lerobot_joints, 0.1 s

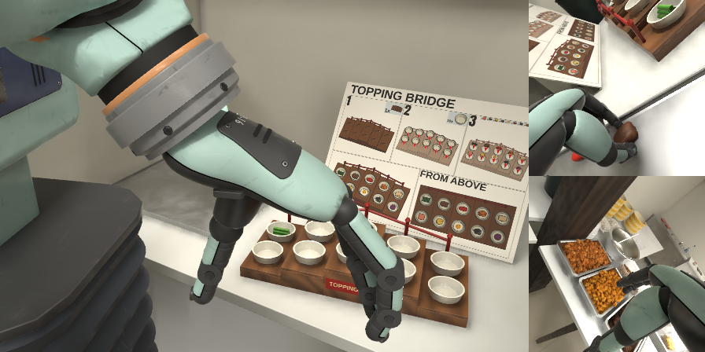R joints 78 81 -67 138 -143 92 -127, 389 -209 374, 0 0 -100, 100 0 0, 81, tips 13 -10 103, 18 89 104, 3 89 105. L joints -27 79 -29 84 11 9 58, 202 574 19, 0 0 -100, -100 3 0, 11, tips 13 -22 104, 13 -55 106, 5 -36 62. Torso joints 415. Base. Camera 420 -430 557, -18 89 -43, 98 19 0
{"right_j1.pos": 78.2, "right_j2.pos": 81.2, "right_j3.pos": -66.8, "right_j4.pos": 138.2, "right_j5.pos": -143.4, "right_j6.pos": 91.9, "right_j7.pos": -127.5, "right_grip.pos": 100, "right_thumb_x.pos": 12.6, "right_thumb_y.pos": -10.3, "right_thumb_z.pos": 103.3, "right_index_x.pos": 17.8, "right_index_y.pos": 89.0, "right_index_z.pos": 104.3, "right_middle_x.pos": 3.4, "right_middle_y.pos": 89.5, "right_middle_z.pos": 105.3, "left_j1.pos": -27.1, "left_j2.pos": 79.1, "left_j3.pos": -29.4, "left_j4.pos": 84.5, "left_j5.pos": 10.8, "left_j6.pos": 9.1, "left_j7.pos": 58.4, "left_grip.pos": 14, "left_thumb_x.pos": 13.0, "left_thumb_y.pos": -21.9, "left_thumb_z.pos": 104.4, "left_index_x.pos": 12.9, "left_index_y.pos": -55.0, "left_index_z.pos": 105.6, "left_middle_x.pos": 5.5, "left_middle_y.pos": -36.1, "left_middle_z.pos": 62.2, "t1.pos": 415.2, "forward.pos": 0.0, "left.pos": 0.0, "turn_left.pos": 0.0}

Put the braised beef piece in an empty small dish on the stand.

{"right_j1.pos": 78.2, "right_j2.pos": 81.2, "right_j3.pos": -66.8, "right_j4.pos": 138.2, "right_j5.pos": -143.4, "right_j6.pos": 91.8, "right_j7.pos": -127.5, "right_grip.pos": 100, "right_thumb_x.pos": 12.6, "right_thumb_y.pos": -10.3, "right_thumb_z.pos": 103.3, "right_index_x.pos": 17.8, "right_index_y.pos": 89.0, "right_index_z.pos": 104.3, "right_middle_x.pos": 3.4, "right_middle_y.pos": 89.5, "right_middle_z.pos": 105.3, "left_j1.pos": -27.0, "left_j2.pos": 79.1, "left_j3.pos": -29.5, "left_j4.pos": 84.5, "left_j5.pos": 10.8, "left_j6.pos": 9.1, "left_j7.pos": 58.4, "left_grip.pos": 10, "left_thumb_x.pos": 13.0, "left_thumb_y.pos": -24.9, "left_thumb_z.pos": 103.4, "left_index_x.pos": 12.9, "left_index_y.pos": -52.0, "left_index_z.pos": 104.6, "left_middle_x.pos": 5.5, "left_middle_y.pos": -36.1, "left_middle_z.pos": 60.2, "t1.pos": 415.1, "forward.pos": 0.0, "left.pos": 0.0, "turn_left.pos": 0.0}
